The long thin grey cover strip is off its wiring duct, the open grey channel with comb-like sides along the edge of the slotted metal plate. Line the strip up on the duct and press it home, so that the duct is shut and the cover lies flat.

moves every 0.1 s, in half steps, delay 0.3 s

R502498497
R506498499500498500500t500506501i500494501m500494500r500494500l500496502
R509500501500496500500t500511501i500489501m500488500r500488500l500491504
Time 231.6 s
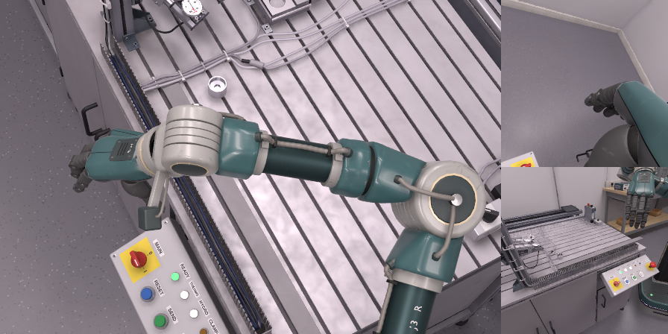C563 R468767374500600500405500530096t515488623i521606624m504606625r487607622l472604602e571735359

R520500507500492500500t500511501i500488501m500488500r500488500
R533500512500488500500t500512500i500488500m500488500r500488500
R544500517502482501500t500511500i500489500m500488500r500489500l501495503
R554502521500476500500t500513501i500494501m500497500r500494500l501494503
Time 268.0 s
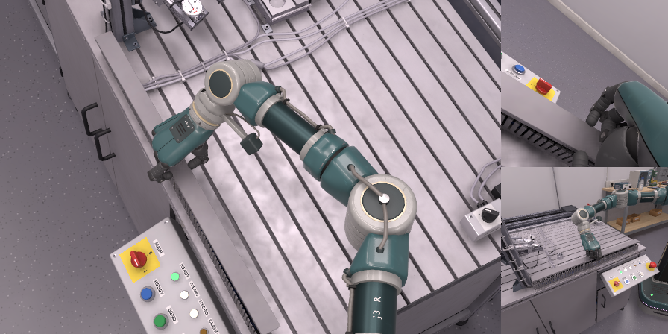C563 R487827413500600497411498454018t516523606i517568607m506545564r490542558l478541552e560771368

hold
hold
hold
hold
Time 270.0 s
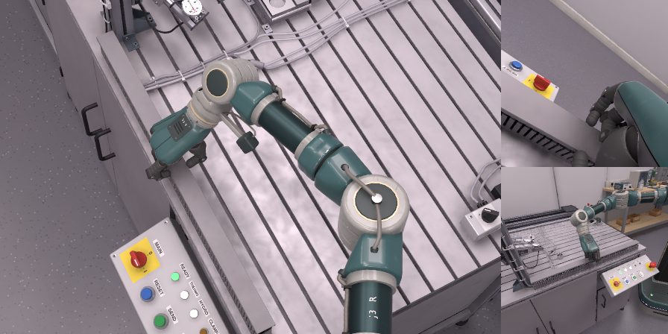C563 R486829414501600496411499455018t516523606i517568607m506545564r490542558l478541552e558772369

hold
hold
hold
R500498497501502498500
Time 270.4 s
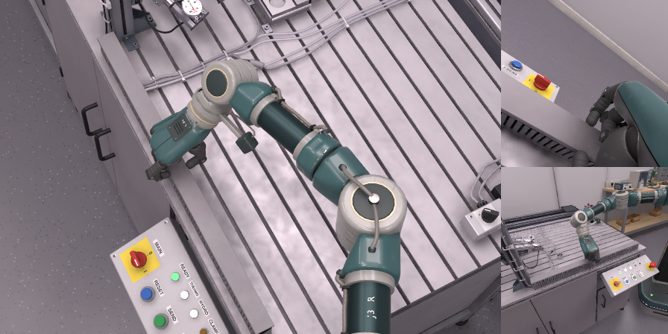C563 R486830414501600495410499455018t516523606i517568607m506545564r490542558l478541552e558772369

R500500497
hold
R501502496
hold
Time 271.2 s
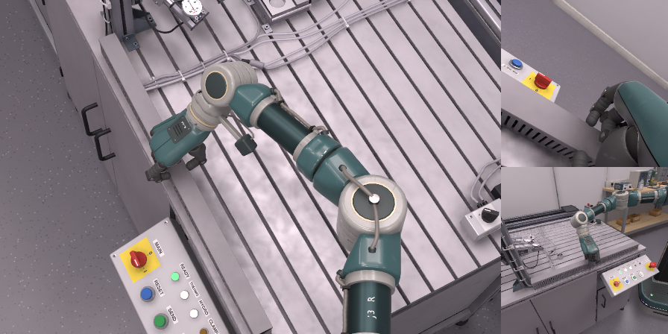C563 R486831414502600496410500456018t516523606i517568607m506545564r490542558l478541552e558772369

R502502497
R502502497
R502502497
hold
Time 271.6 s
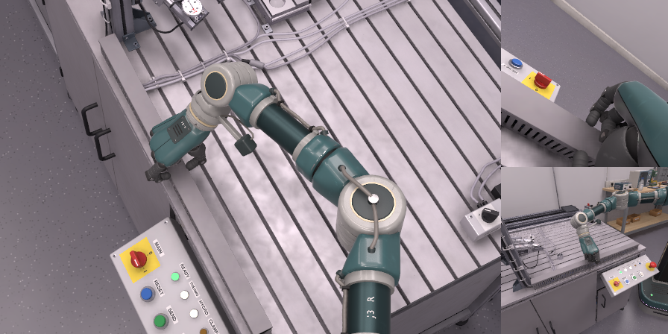C563 R486831414502600496410500456018t516523606i517568607m506545564r490542558l478541552e558772369

R502504497
hold
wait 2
R502500497
R502498497
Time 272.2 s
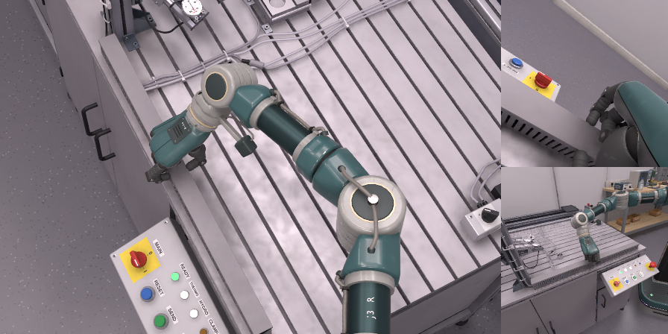C563 R486832414502600496410500456018t516523606i517568607m506545564r490542558l478541552e558772369

hold
R502496497
R502494497
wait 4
R501496498497500505500
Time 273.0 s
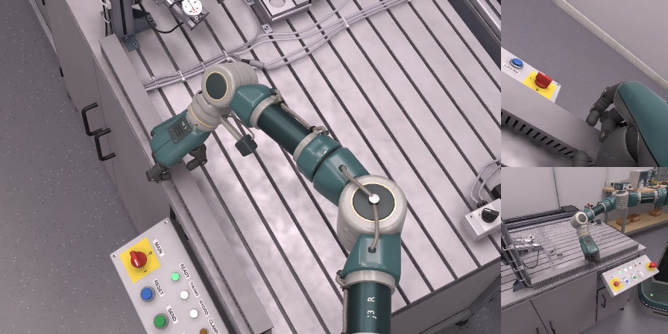C563 R486831414502600496410500456018t516523606i517568607m506545564r490542558l478541552e558772369

R501496498494500508500
R503496500493500510500
R504498498495500511500
R504500498496500509500
R502500497498500506500
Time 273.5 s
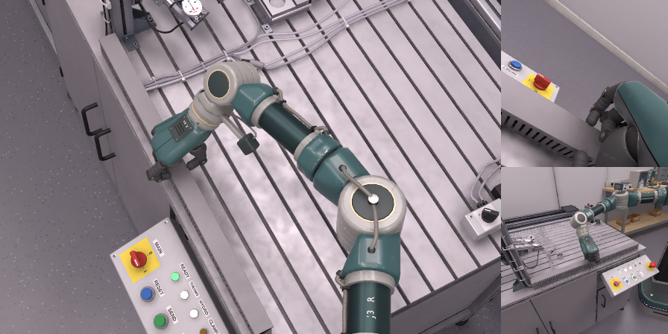C563 R486831414498600493410495456018t516523606i517568607m506545564r490542558l478541552e558773369

R501500496
hold
R501500496
hold
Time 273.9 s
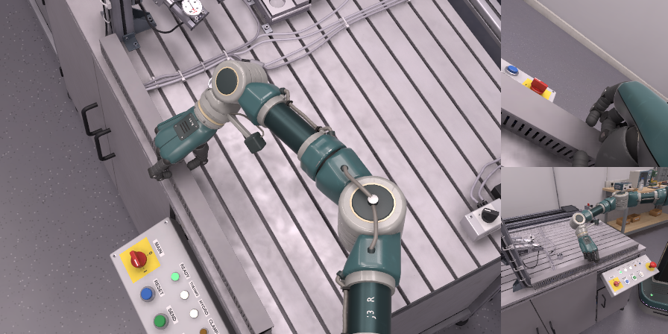C563 R486831414493599490411489457018t516523606i517568607m506545564r490542558l478541552e558773368

R498498496
hold
hold
R498498496
hold
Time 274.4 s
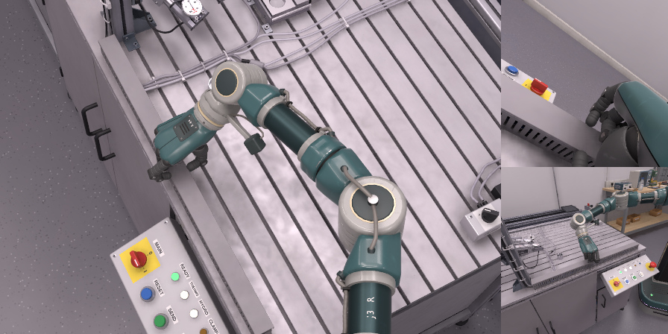C563 R486832414493599490411489457018t516523606i517568607m506545564r490542558l478541552e558773368

R498500496501500498500
R500500497501500496500
R500500497502500494500
R500500497503500495500
R501502496503500495500
hold
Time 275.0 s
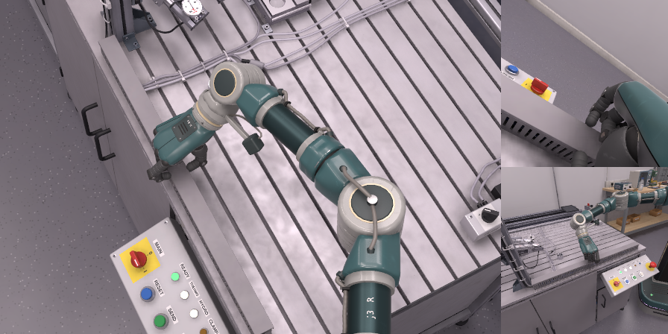C563 R486832414495599491410492457019t517522607i518568607m506545564r490542558l478541552e558773369

R500502497503500495500
R500504497503500495500
R501504498503500495500
hold
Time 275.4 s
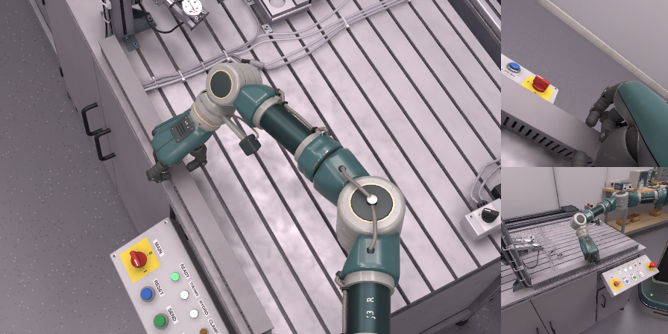C563 R486832414498600493410495456019t517522607i518567607m506545564r490542558l478541552e558773369

hold
Ri500497500
Rt500501500i500499500
Rt500499500i500501500
Rt500498500
R501502496t500497500i500502500
Rt499497500i499503500
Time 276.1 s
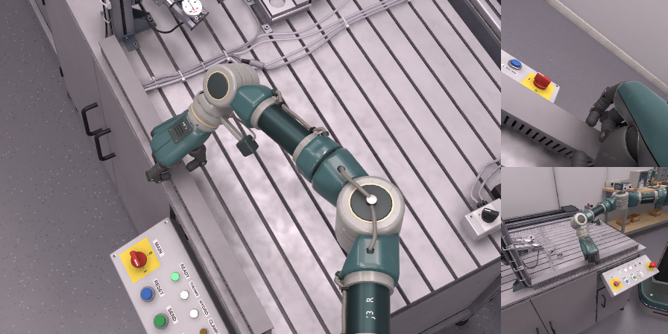C563 R486832414500600494410497456019t517522607i517568607m506545564r490542558l478541552e557773369

Rt497495501i499507500m500500502r500500501l500499501
Rt499495501i499507501m500499505r500500503l501498503
Rt500498500m500499507r500499504l500499502
Rm500499507l501499506
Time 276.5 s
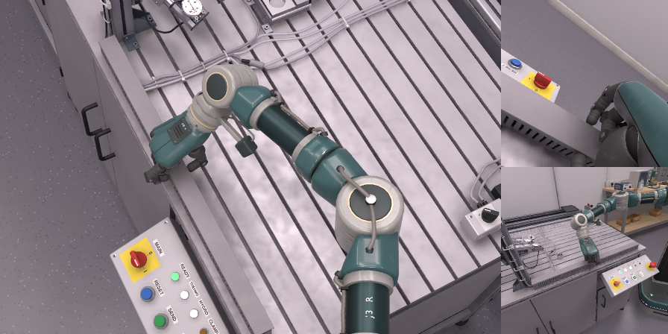C563 R486833414500600494410497456024t517519607i517571607m506545564r490542558l478541552e557773369

Rm500500505
R502490497i500501500r500500502
R502482497l500500502
R501476498m500500501r500500502
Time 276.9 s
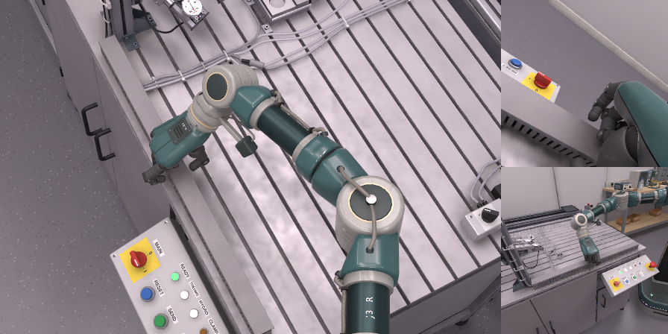C563 R486833414500600494410498456029t516516607i516577608m506543572r490541561l479540556e558773369

R501476498r500500502
R501476498499500502500
R502476497497502505500r500500502
R504478498494504508500r500499501
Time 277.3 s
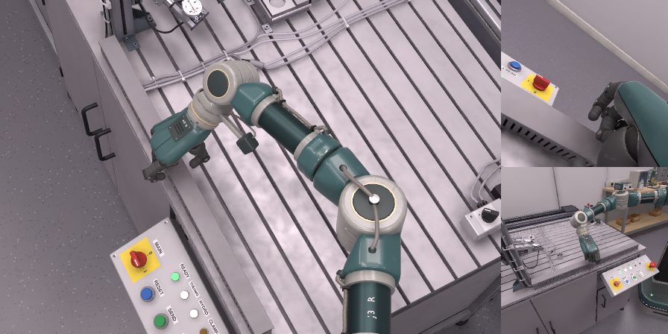C563 R486830414500600494410498456029t516516607i516577608m506543574r490541564l479539559e558772369

R506478499495506511500r500499501
R506480499492506514500
R506482499491508516500
R506486499491508516500
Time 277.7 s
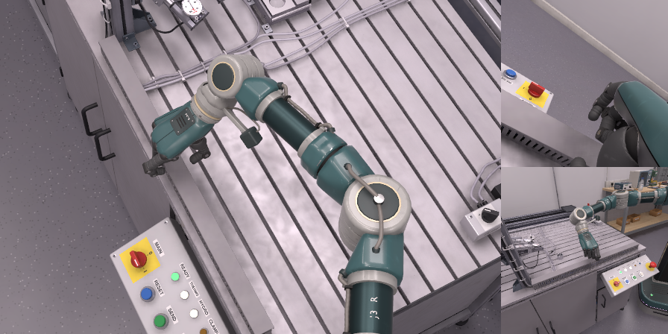C563 R486825414496600492410493458029t516516607i516577608m506543574r490541566l479539559e559772368

R506488499491508516500
R506490499491508516500
R506494499492508514500
R504494498495506511500
